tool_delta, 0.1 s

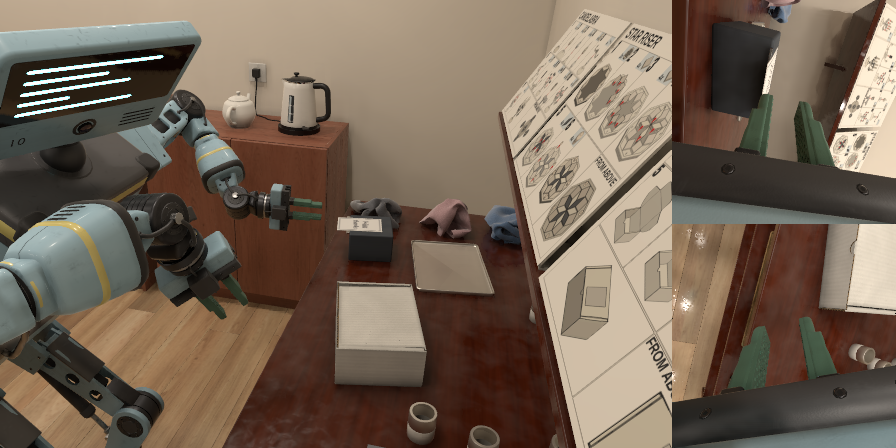R -151 486 712, 39 86 34, 83 -49 28, 30. L -28 567 1266, 100 6 -4, 6 -100 0, 22. Base. Camera 669, 2 43 90, 100 -4 0

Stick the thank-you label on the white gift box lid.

L500485509496500500500 B500500500
